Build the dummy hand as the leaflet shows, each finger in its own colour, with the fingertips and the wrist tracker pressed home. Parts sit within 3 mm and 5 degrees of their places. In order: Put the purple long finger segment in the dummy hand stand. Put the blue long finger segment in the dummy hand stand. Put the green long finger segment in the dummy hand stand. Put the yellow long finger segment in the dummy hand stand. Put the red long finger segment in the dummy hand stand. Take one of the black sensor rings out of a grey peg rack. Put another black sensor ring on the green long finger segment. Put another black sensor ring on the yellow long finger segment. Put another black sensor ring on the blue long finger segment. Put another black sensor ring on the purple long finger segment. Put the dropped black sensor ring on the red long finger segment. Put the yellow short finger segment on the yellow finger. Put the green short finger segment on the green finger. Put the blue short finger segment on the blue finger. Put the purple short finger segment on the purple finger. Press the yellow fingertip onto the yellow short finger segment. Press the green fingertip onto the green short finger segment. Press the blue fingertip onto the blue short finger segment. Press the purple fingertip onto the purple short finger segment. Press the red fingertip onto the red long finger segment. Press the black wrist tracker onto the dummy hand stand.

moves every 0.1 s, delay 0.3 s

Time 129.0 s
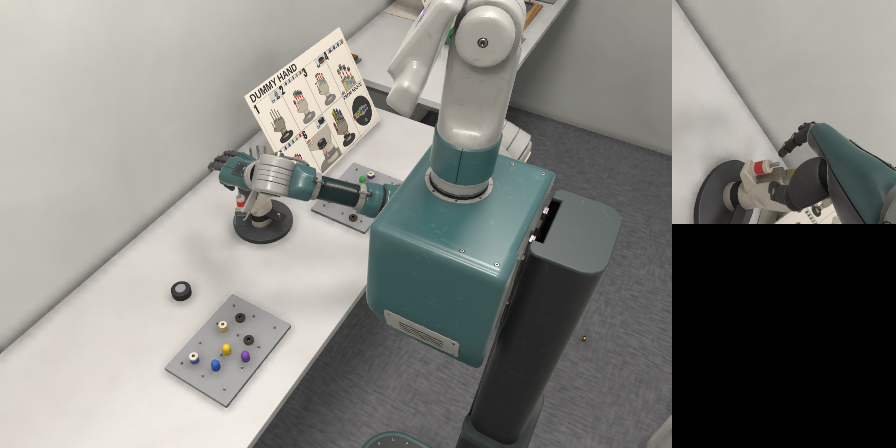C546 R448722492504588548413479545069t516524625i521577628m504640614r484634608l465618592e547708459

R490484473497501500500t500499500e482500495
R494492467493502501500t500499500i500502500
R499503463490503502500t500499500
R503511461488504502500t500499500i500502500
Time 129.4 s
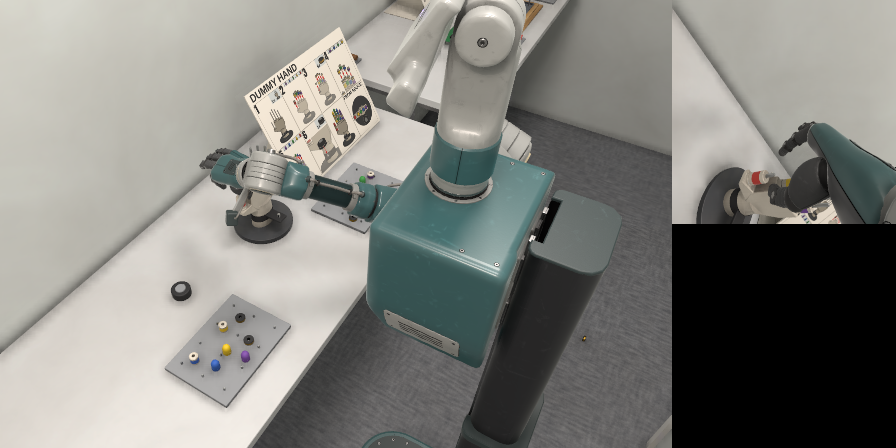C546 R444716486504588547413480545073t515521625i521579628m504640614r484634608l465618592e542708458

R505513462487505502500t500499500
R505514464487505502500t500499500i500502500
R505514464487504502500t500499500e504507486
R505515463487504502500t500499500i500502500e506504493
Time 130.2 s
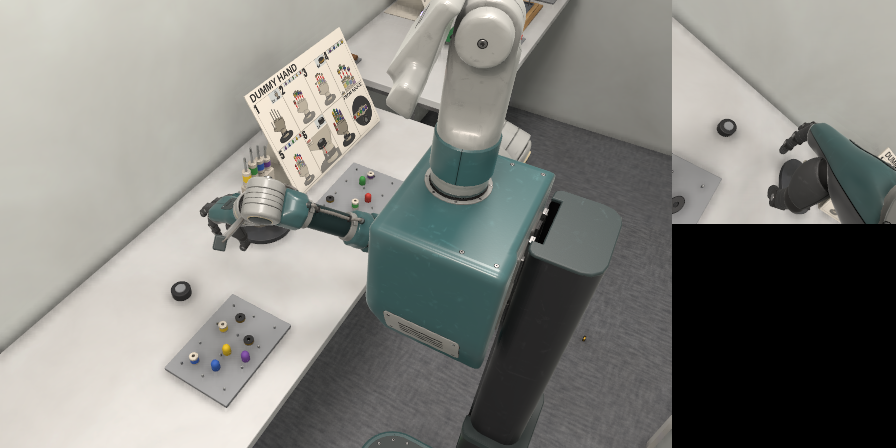C546 R446725454502599514420493560077t515519625i521583628m504640614r484634608l465618592e539714444

R502521472496501501500t500499500
R501519478498500500500
R501516482i500502500
R500511487t500499500e501501498
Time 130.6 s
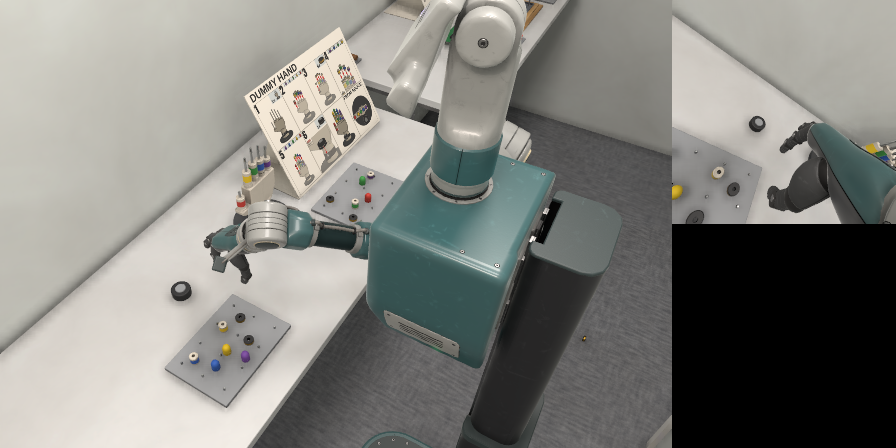C546 R448733440500600501423499564078t515519625i521585628m504640614r484634608l465618592e542714443

R501506492
R501502497i500502500e500499505
R501501498
Rt500499500
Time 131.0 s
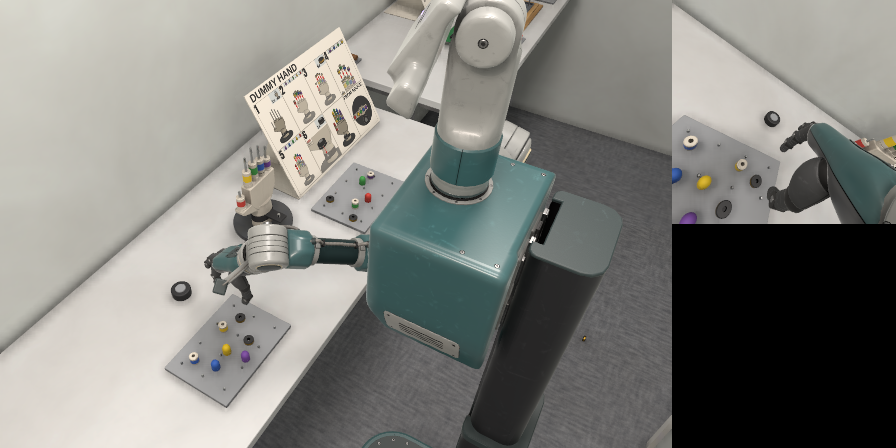C546 R448739433500600500423500564080t515518625i521587628m504640614r484634608l465618592e544716439

Ri501502500
hold
Rt500496500i500504499m499492505r500498501
Rt499488501i497508498m499456512r500479510l501492506
Rt500479500i495513497m500416490r503430505l506461515
Rt501476498i495513497m502417459r505411470l512429496
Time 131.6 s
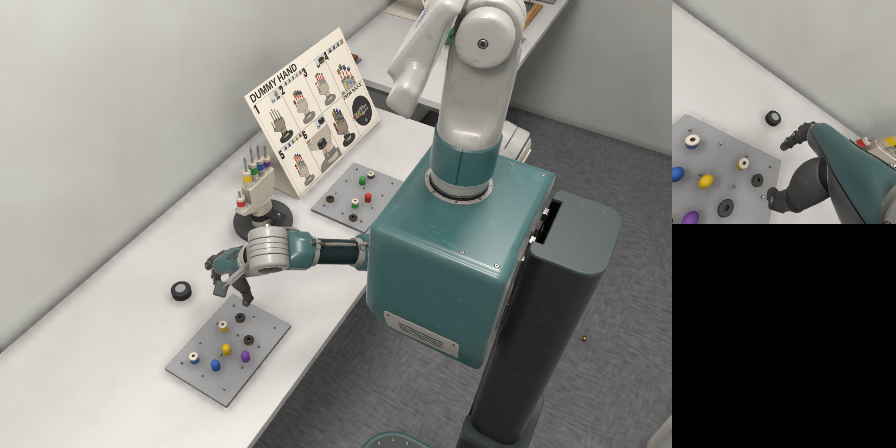C546 R448740433500600500423500564082t515517625i521589628m504640614r484634608l465618592e544716441

Rm503451454r505435451l512433465
Rt500490498i498503499r503475455l509462455
Rt500496499m501497492
Rm500499494
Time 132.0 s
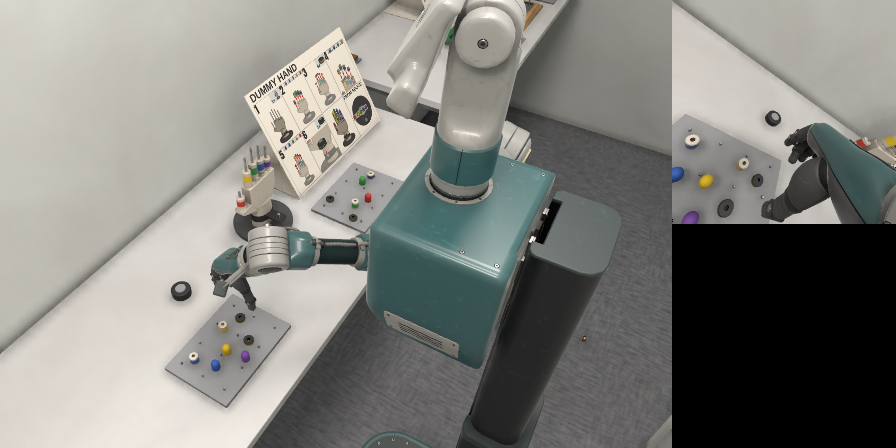C546 R448740433500600500423500564070t514501625i518600625m503572618r486585620l468593605e543716441

Rt500507502i500498501m500500495r500500497l500500497
R500501499t500513502i500492502
R500502499t500515500i500489501
R501504499t500511498i500488501
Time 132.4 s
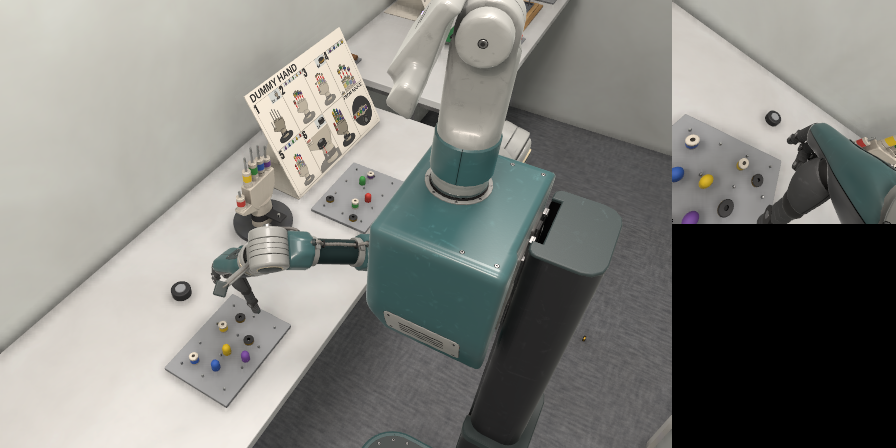C546 R448740433500600500423500564071t515488623i515606624m506543578r490540568l479539561e543716441

R501506498t500508493i500489494
R501507498t500510486i500488487
R500506498t501510485i501488483
R500506499t501510489i501490488
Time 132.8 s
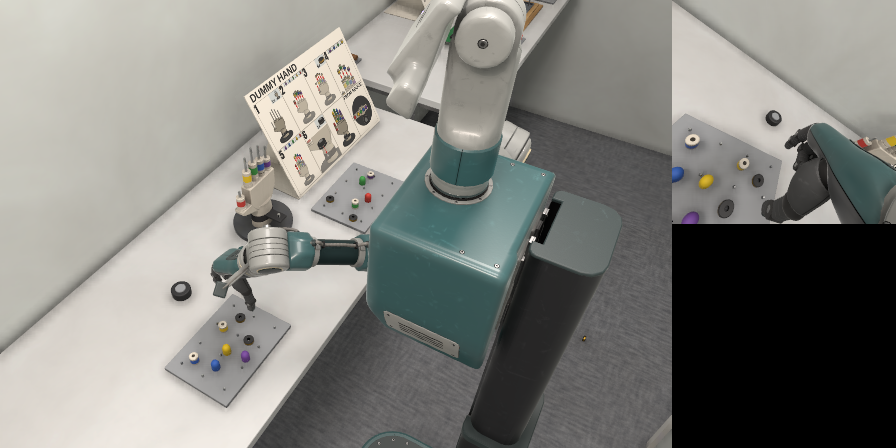C546 R448741433500600500423500564050t515503624i515594625m506543574r490540566l478539560e544716440

R500507499i501490494
R500508499t500503498i500497499
R500507499t501505499i501496500
R500506499t500502499i500499499m500500499l500500499
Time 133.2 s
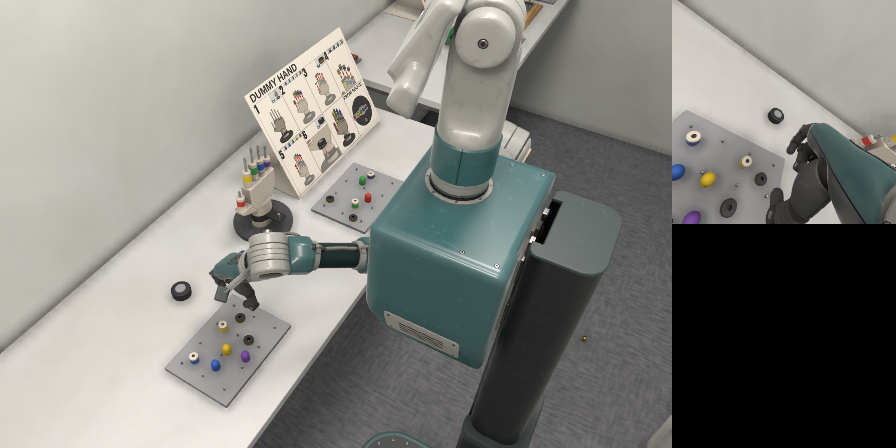C546 R448743433500600500423500564032t516514610i516579611m506543574r490540566l478539560e545716440

R501506499t500501500i500498500m500501500
R500505499t500498500i500499500m500501500
R500504499t500501500i500497500m500500499r500500498l501501499
Ri500499500m500499500r500501500l501500501
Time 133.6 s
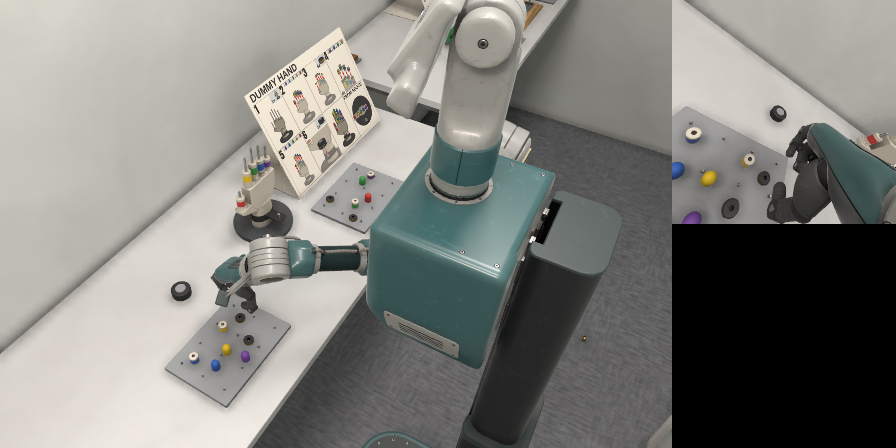C546 R448747433500600500423500564021t517521606i517572608m506543574r490540566l478539560e546716440

Rt500503499i500498499m500499499r500500499l501500500
Rt500501500i500501500m500500501r500500501l500500501
hold
hold
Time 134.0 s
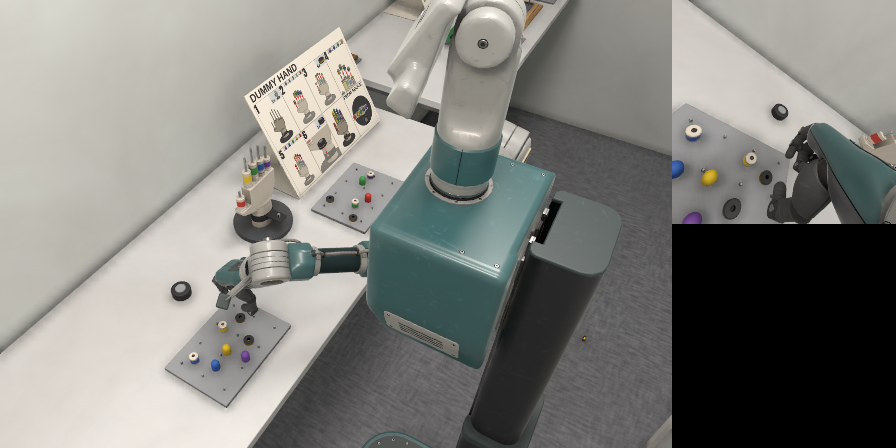C546 R448749433500600500423500564021t516521606i517570608m506544574r490540565l479539559e546716440

R501501499
R501503499500499500500
R500506499500498500500
R500509499500498500500
R501511499500497500500
R502513499500497500500
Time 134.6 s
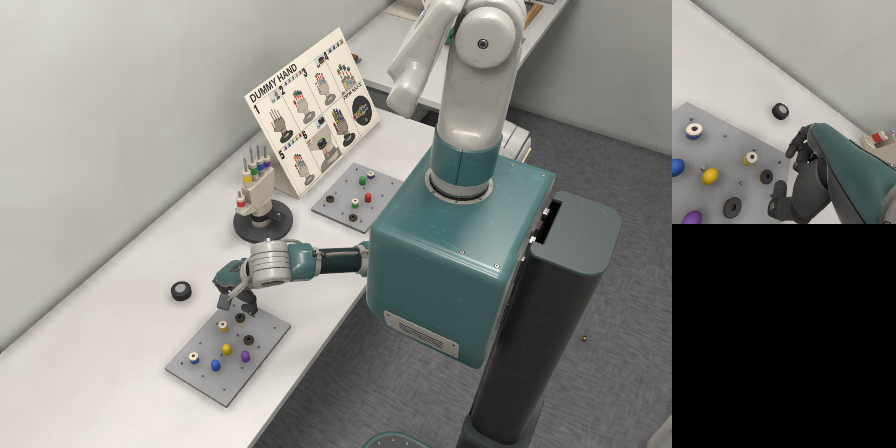C546 R448749433500600500423500563019t516522606i517571607m506544574r490540566l479539560e546716440

R501513500500497501500
R501513500500497501500
R501512499500497500500
R500511498e501499504
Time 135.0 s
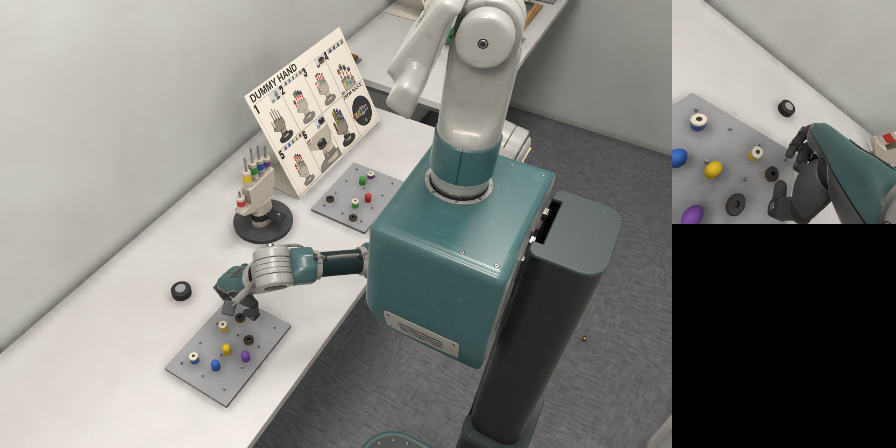C546 R449755433501600500420501560019t516522606i517571607m506544574r490540566l479539560e548716440

R500509498
R500506499
R500504499
R500503499
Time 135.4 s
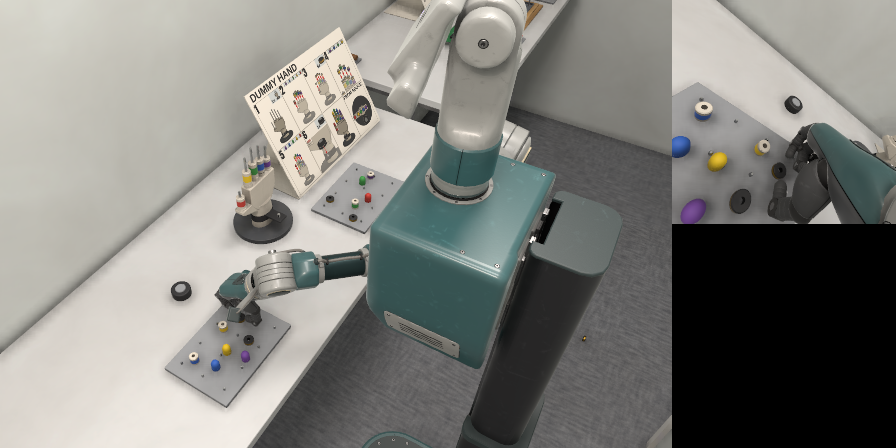C546 R449760433500600500418501557019t516522606i517571607m506544574r490540566l479539560e549716441

R500503499
R501503499
hold
hold
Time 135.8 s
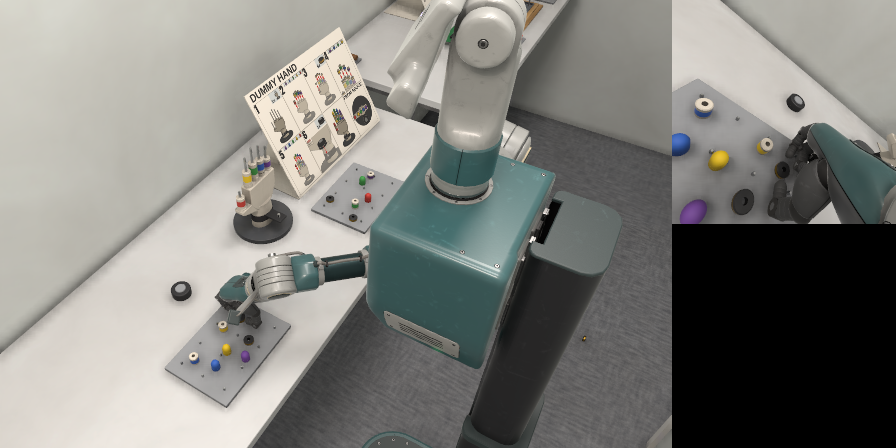C546 R449762433500600499418501557019t516522606i517571607m506544574r490540566l479539560e549716441

hold
hold
R500500499
hold
hold
R501500499
hold
hold
R500500499
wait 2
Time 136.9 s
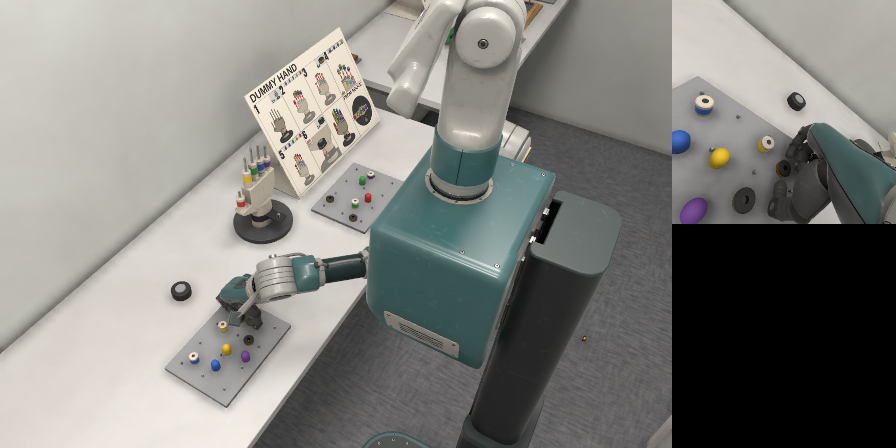C546 R449763433500600499418501557019t516522606i517570607m506544574r490540566l479539560e550716441

Rt501505500i500496500
hold
Ri501495500
Rt500502500i500496500
Rt500502500i500496500
Ri500496501
Rt500503500i500495501
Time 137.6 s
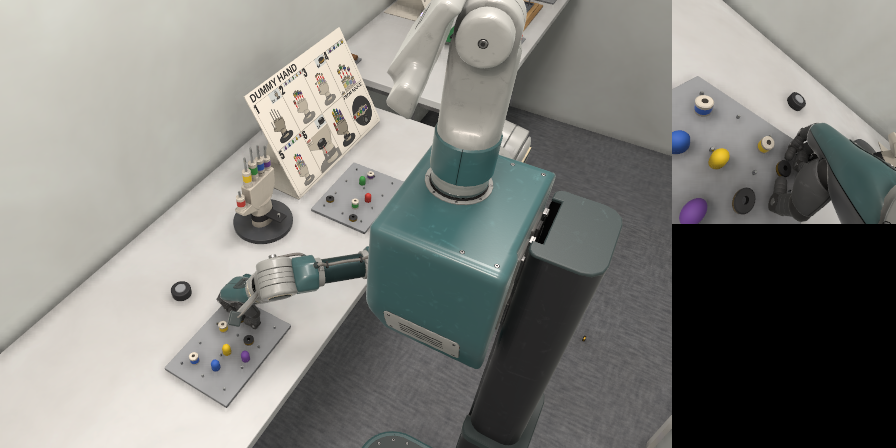C546 R449763433500600499418501557013t517527606i518566607m506544574r490540566l479539560e550716441

Rt500499500i500499500
Rt500502498i500498498m500500499r500500499l500500499
Rt501503498i501498498m500500497r500500497l500500497
Rt501505498i501496498l501500497
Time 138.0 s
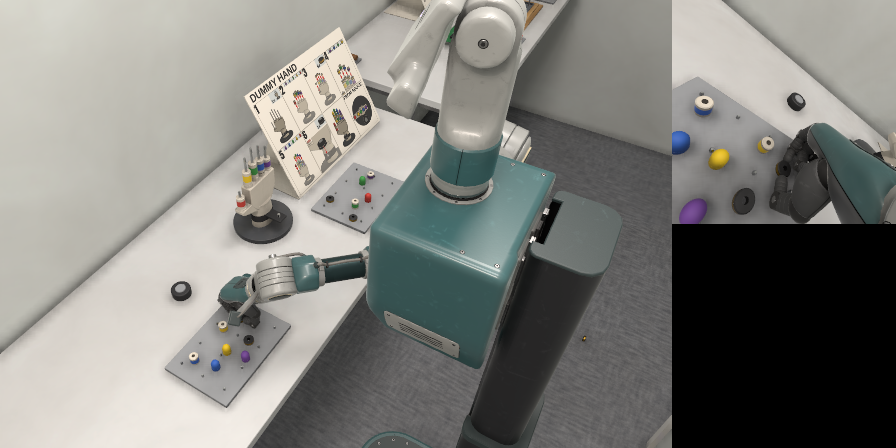C546 R449762433500600499418500557009t517529607i518563608m506544574r490540566l479539560e550716441

Rt500502500i500497500m500500497r500500497
Rt500501500m500500497r500500497l500500498
Rm500500497
Rr500501498l500501498
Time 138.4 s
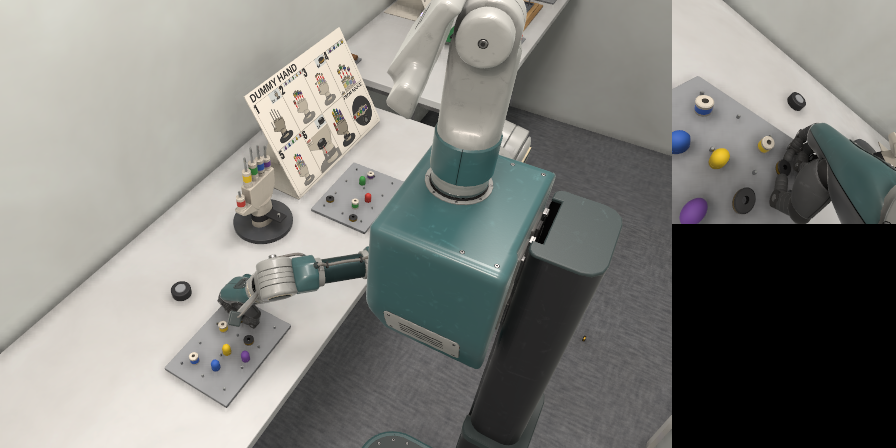C546 R449763433500600499418501557008t518530606i518563607m506544572r490540563l479539557e550716441

hold
R500499499
R501497499
R501495499
R501493499
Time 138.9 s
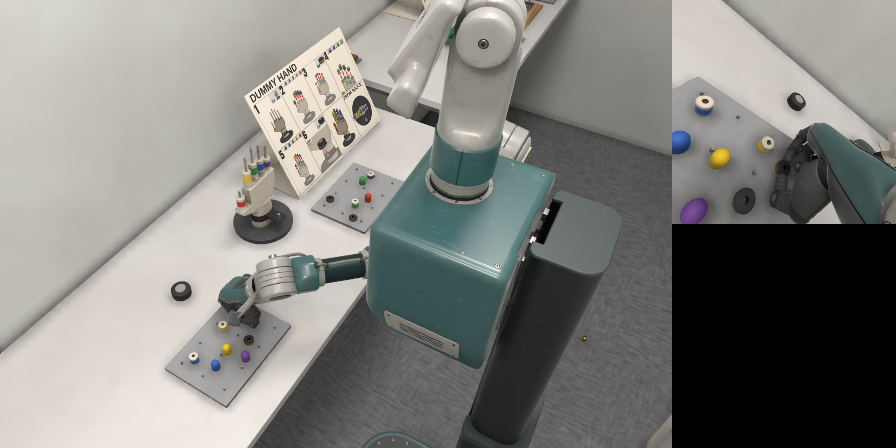C546 R449763433500600499418501557008t518530606i518562608m506544568r490541560l479540555e550716441

R500491499
R500491499
R500491499
R500492499
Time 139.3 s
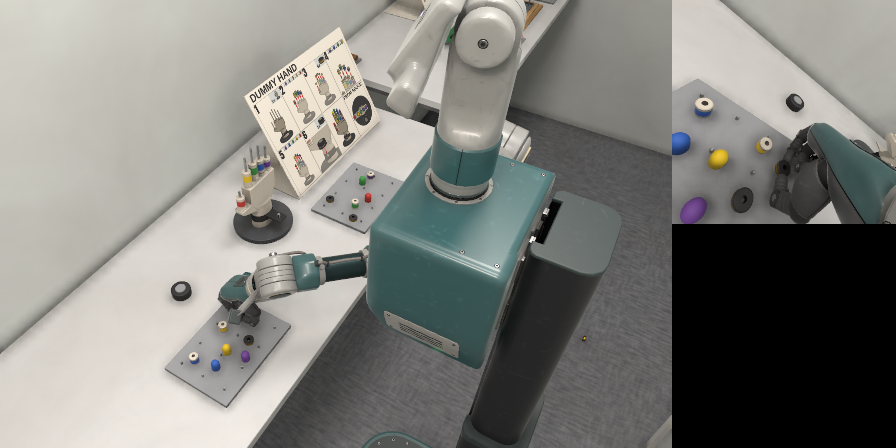C546 R449761433500600499418501557008t518530606i518563608m506544568r491541560l479540554e550716441

R500493499
R499494498
R499496498
R500497499
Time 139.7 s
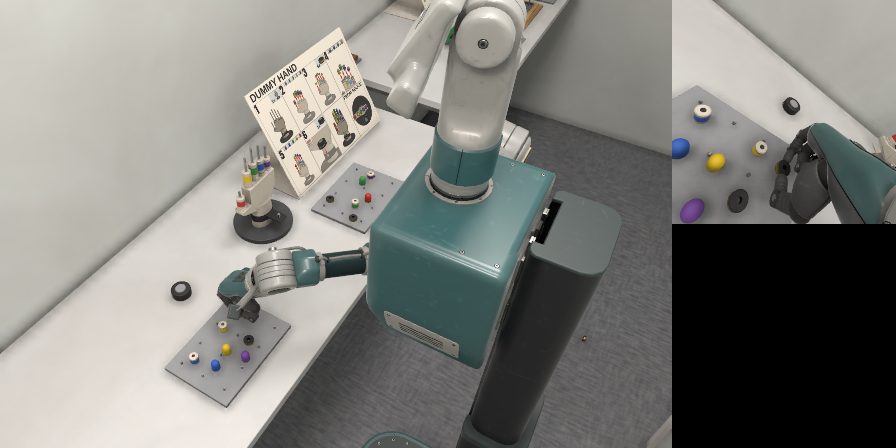C546 R449757433500600500418501557008t518530606i518563608m506544568r491541560l479540554e549716442

hold
hold
R500500499
Ri501497498
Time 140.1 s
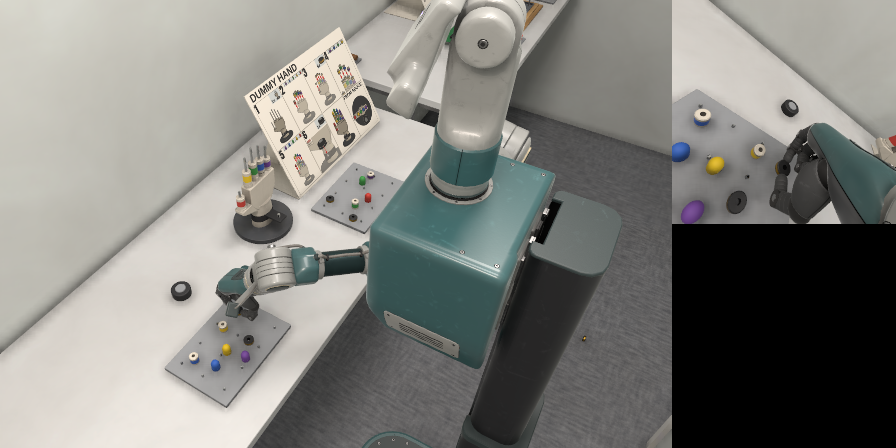C546 R449755433500600499418501557008t518530606i518563608m506544568r491541560l479540554e549716442

hold
hold
R501497499
R501493499
R501486500
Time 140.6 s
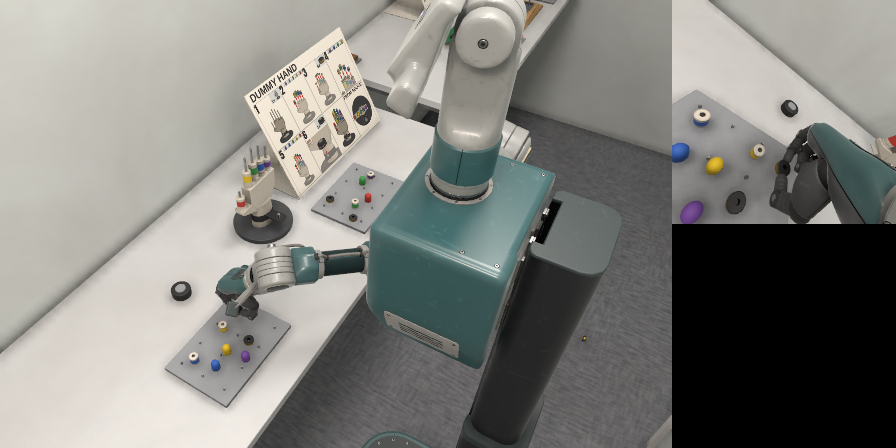C546 R449755433500600499418501557008t518530606i518563608m506544568r491541560l479540554e549716442

R501479502
R501473506501499500500
R502470511e496495514
R502468518
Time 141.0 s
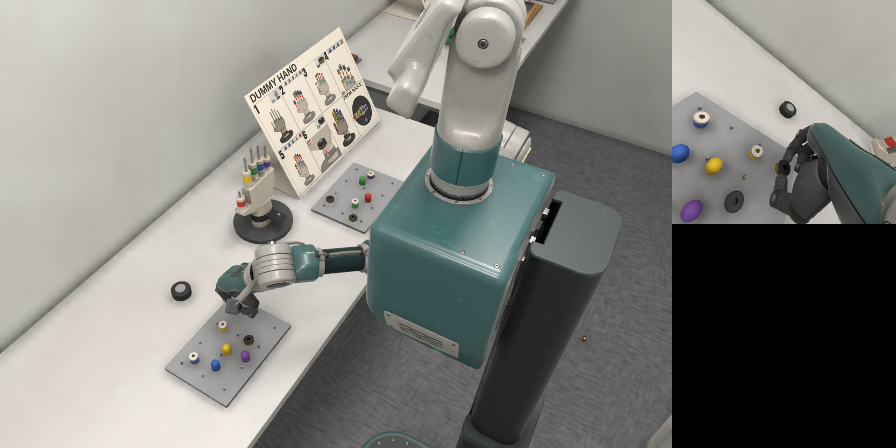C546 R449752433500600499418501557008t518530606i518563608m506544568r491541560l479540554e548716442

R501468524500500501500
R501471527500499501500
R502474529
R503474531
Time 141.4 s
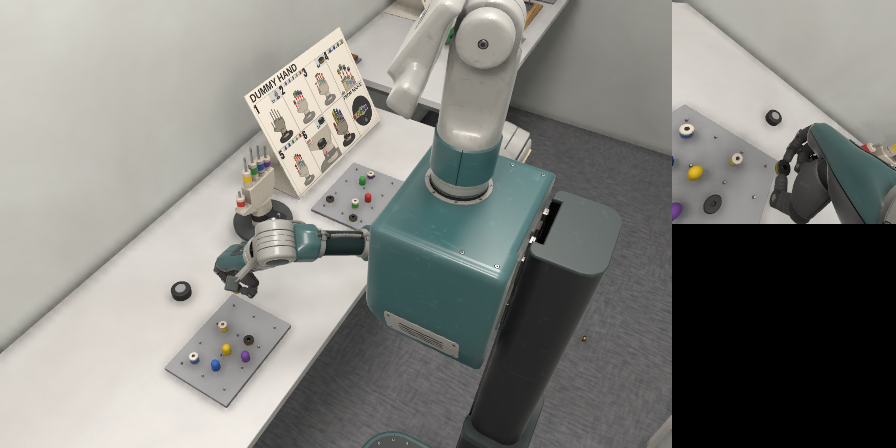C546 R449740438500600500418500557008t518530606i518563608m506544568r491541560l479540554e547714447

R503473531501499501500
R503473531
R502473531e500486523
R501473530500499501500
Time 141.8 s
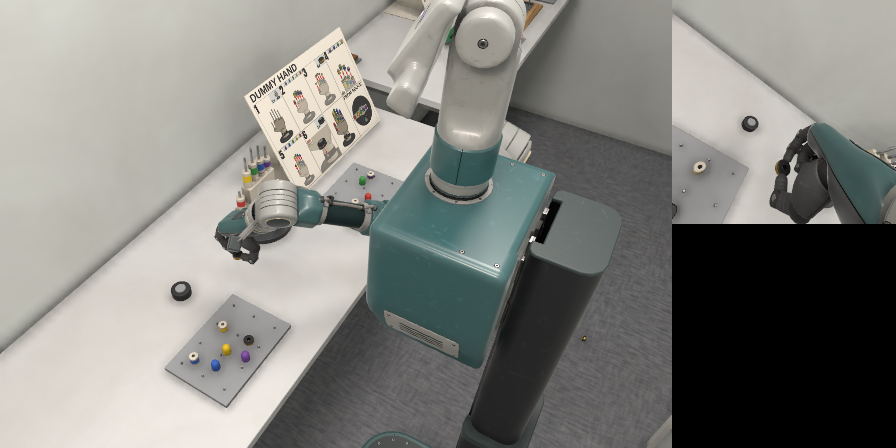C546 R450730449499600500417499556008t518530606i518562608m506544568r491541560l479540554e547710455

R501474529
R502474528
R503474529501499501500
R503473530
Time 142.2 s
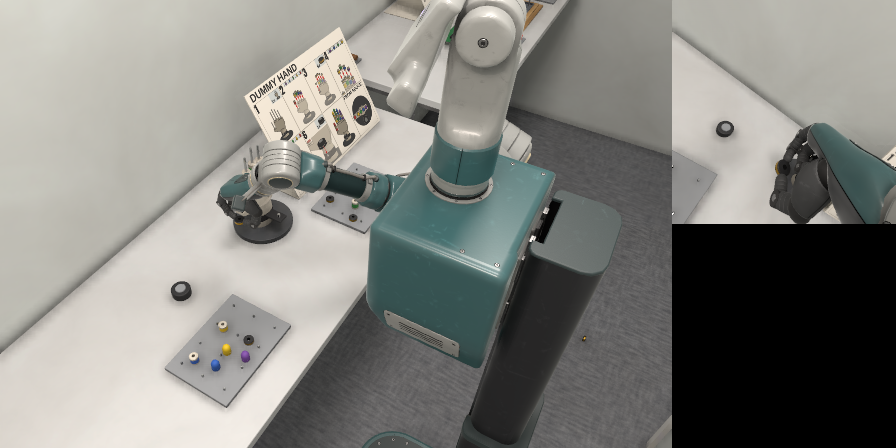C546 R450717465498600501416498555008t518530606i518562608m506544568r491541560l479540554e546705464

R504473531
R504474532
R504477533500499501500
R504482535
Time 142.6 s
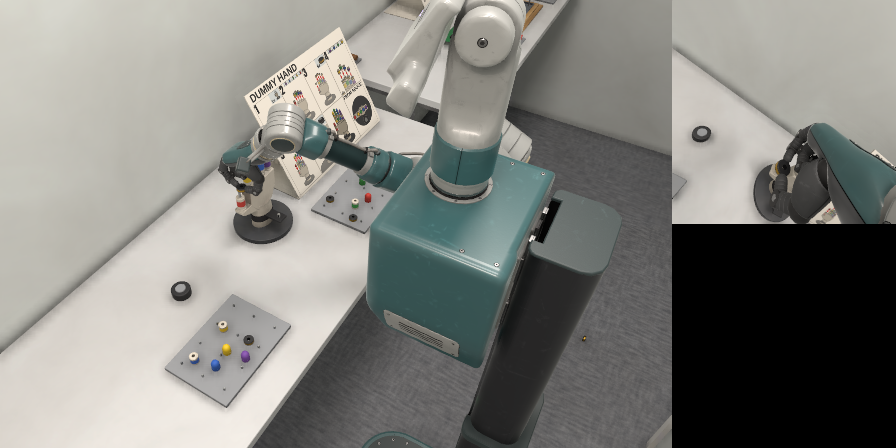C546 R451706478496600501416496553008t518530606i518562608m506544568r491541560l479540554e546699472

R504487536
R503492534
R502498529
R501505519
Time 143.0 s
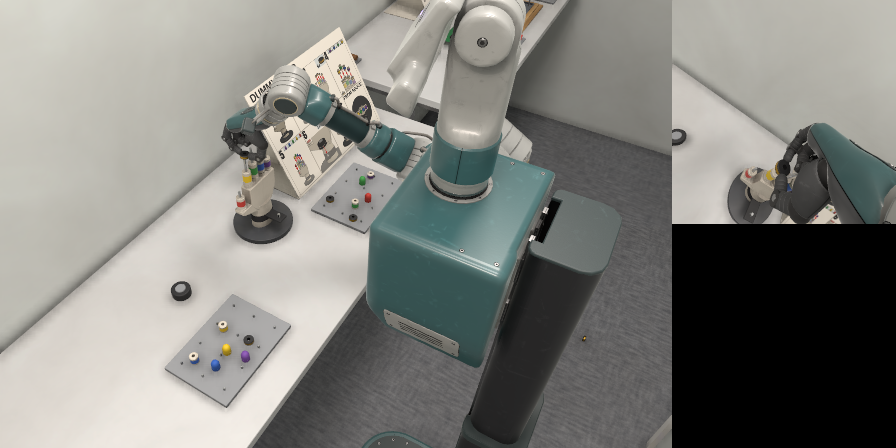C546 R452697491496600501415496553008t518530606i518562608m506544568r491541560l479540554e546693478

R501510509m500500499
R501511501
R500509498t499500500
R499507497
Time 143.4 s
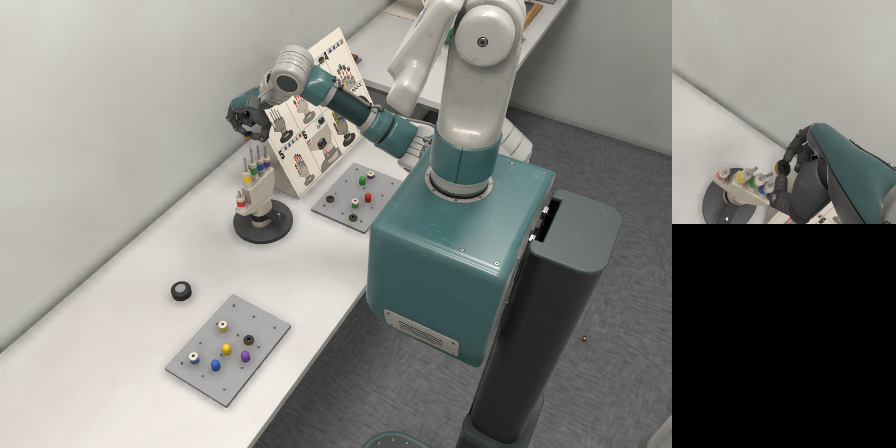C546 R453695505496600501415496553008t518530606i518562608m506544568r491541560l479540554e547689481

R500506498
hold
hold
hold
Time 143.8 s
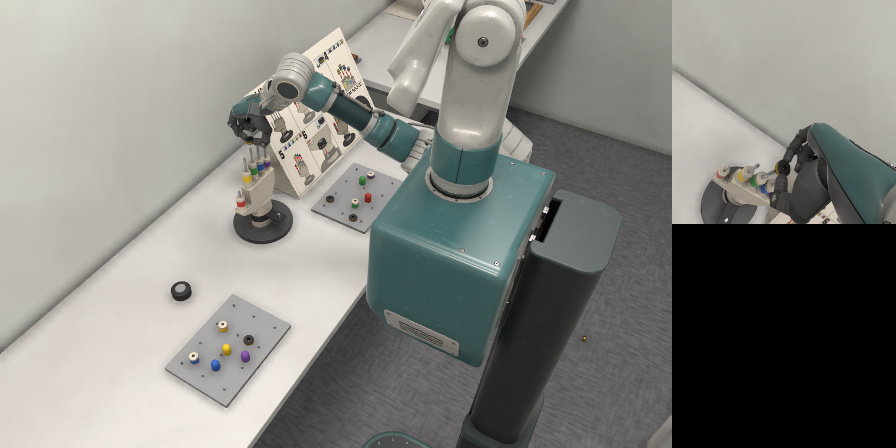C546 R453700506496600501415496553008t517529607i518562608m506544567r491541560l479540554e548691480

hold
R500500498500500499500
R500501498500500498500
R499501498499500497500
R499502497498500496500
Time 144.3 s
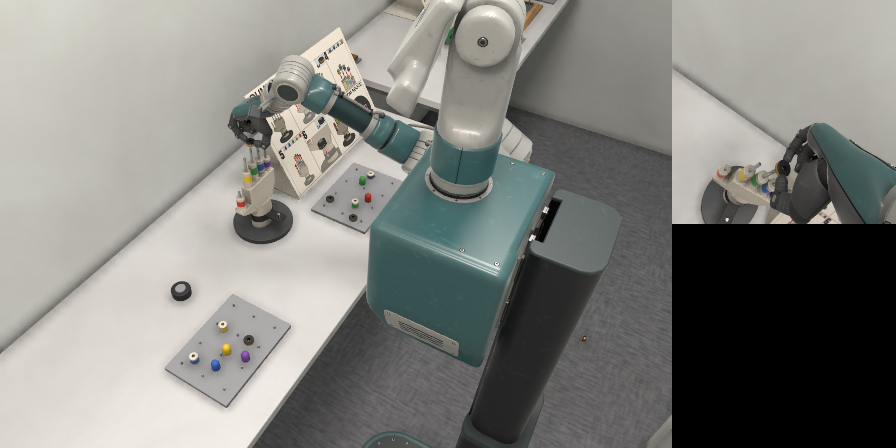C546 R453701506496600501415496553008t517529607i518562607m506544567r491541560l479540554e549691480

R499502497498500496500
R500502498
R500500498500500499500t501501499m500500501
hold
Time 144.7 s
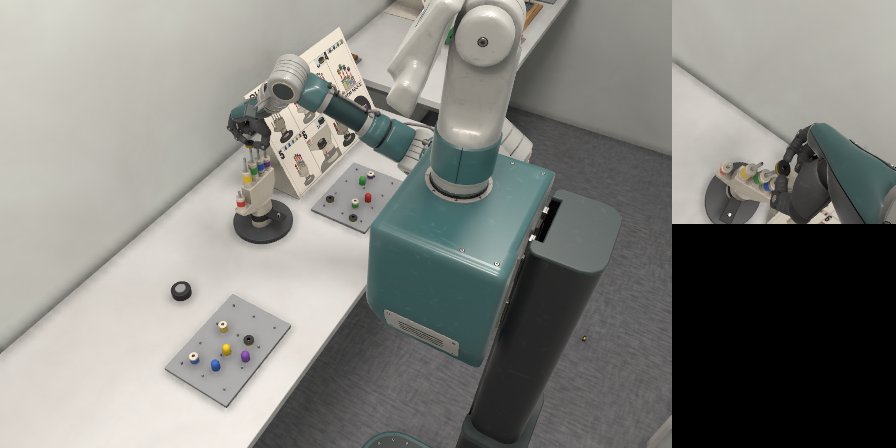C546 R453702506500600500415500553008t517529607i518562607m506544567r491541560l479540554e547690480

hold
hold
R501500499
R501501499
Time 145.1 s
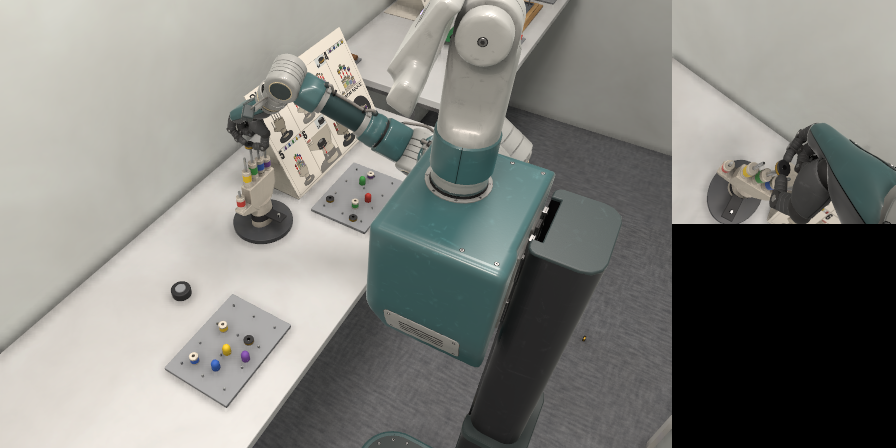C546 R453702506502600499415503553008t518529607i518562607m506544568r491541560l479540554e546690480

R501501500
hold
hold
hold
